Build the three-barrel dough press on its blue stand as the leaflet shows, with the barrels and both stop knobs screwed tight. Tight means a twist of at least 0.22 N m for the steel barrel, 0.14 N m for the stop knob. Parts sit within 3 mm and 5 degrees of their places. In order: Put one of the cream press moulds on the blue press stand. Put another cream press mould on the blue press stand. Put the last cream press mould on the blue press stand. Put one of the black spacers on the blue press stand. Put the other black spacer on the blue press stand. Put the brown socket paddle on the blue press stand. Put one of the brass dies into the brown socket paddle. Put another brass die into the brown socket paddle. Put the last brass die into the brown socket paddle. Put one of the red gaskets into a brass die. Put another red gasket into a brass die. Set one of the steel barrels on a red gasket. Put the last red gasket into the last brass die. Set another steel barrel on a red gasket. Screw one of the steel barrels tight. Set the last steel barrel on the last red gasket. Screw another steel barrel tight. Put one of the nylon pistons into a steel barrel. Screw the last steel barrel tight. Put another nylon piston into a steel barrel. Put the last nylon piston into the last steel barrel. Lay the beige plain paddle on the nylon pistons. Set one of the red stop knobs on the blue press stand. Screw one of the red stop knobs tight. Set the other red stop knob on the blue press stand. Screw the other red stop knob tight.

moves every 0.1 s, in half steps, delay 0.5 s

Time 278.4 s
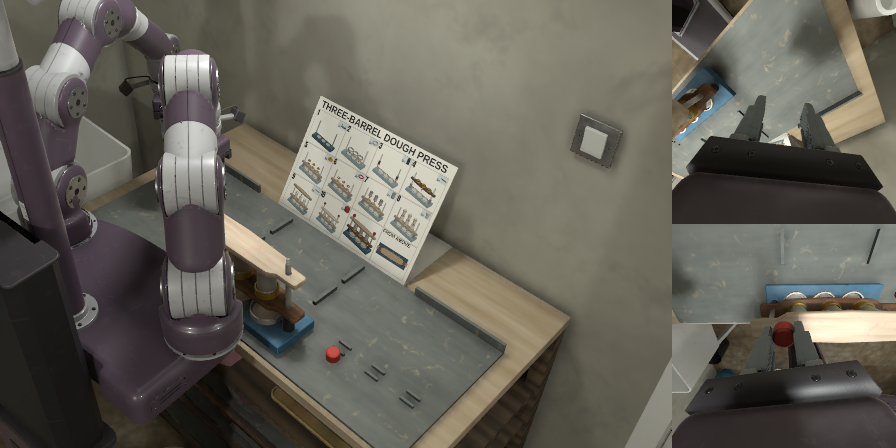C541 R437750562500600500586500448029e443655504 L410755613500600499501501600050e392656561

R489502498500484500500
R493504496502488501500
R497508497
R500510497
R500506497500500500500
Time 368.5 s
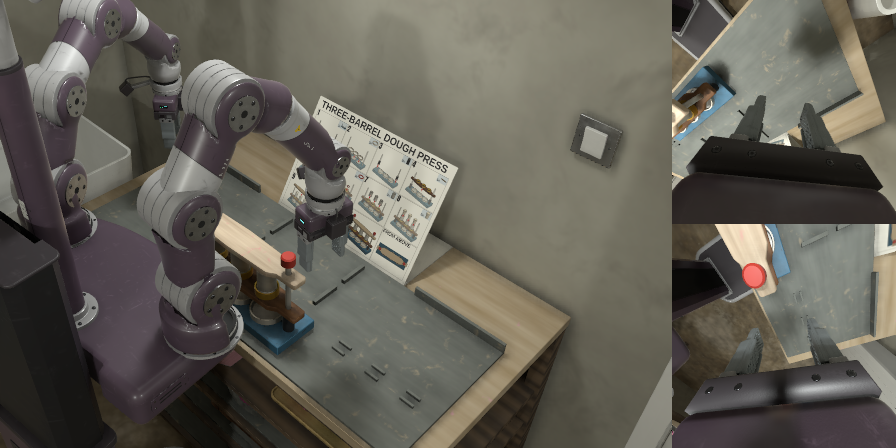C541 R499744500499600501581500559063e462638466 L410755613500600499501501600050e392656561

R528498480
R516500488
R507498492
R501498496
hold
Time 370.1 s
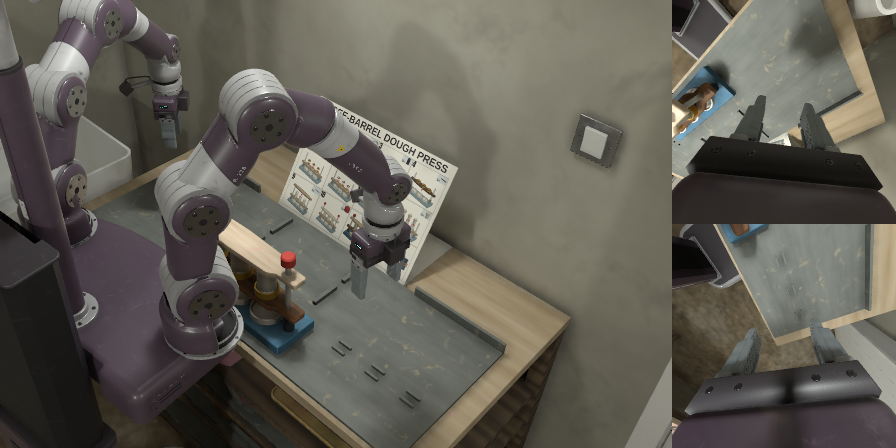C541 R522743485500600500581500559070e473641465 L410755613500600499501501600050e392656561

done
